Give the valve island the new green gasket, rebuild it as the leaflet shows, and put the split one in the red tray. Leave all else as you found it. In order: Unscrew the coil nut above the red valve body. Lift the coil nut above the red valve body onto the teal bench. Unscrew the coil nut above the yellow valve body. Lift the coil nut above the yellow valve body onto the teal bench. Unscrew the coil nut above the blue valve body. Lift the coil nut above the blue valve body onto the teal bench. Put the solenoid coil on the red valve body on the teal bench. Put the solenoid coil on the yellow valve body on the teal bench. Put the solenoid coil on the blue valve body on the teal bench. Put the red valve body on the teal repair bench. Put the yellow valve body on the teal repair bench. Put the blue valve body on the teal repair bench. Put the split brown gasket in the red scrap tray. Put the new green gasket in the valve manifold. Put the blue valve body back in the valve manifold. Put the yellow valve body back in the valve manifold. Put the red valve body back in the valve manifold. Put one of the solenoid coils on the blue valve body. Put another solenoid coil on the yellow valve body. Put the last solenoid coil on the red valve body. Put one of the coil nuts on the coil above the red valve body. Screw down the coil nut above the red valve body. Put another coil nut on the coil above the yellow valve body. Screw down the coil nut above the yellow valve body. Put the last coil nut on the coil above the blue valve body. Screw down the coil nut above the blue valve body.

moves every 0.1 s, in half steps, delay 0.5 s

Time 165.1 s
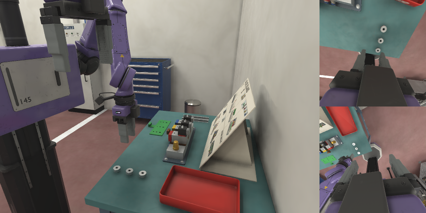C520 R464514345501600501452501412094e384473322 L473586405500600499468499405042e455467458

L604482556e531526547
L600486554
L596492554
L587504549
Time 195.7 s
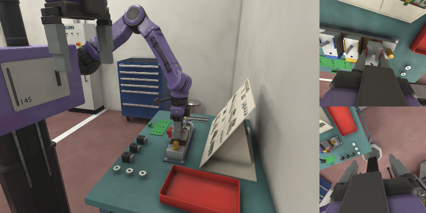C520 R464515345501600501452501412094e384473322 L517598430500600500469500405038e476486475

L500452500
L498448499
L494446494e481482514
L476452482
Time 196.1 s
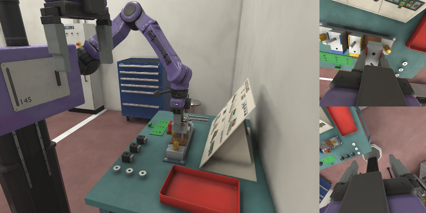C520 R464515345501600501452501412094e384473322 L517590430500600500468500405038e473482477

L455462466
L437478453
L425494446
L419504443
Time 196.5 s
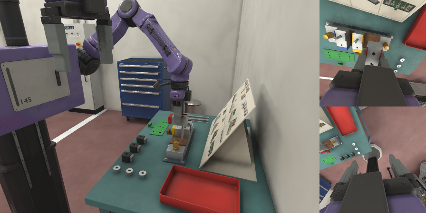C520 R464515345501600501452501412094e384473322 L517582430500600499468500405038e470479479

L417510444e482480462
L418514445
L419520448
L423534452
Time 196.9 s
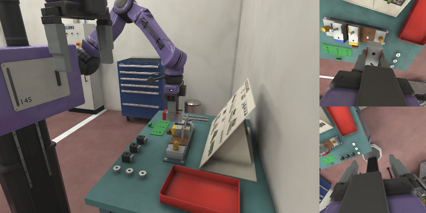C520 R464515345501600501452501412094e384473322 L508576423500600500468500405038e465473477

L430550456
L444568464e509516439
L458580472
L475586484
